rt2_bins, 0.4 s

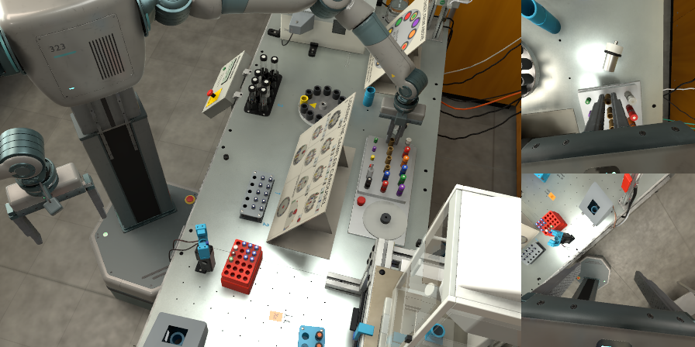R 493 -170 1304, 0 0 -100, 0 -100 0, 128. L 418 803 950, 0 0 -100, 67 74 0, 15. Base. Camera 1128 -26 2254, -50 24 -83, 44 90 0

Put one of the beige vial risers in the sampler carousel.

0 128 128 128 128 128 128 0 128 128 158 128 128 128 255 128 128 128
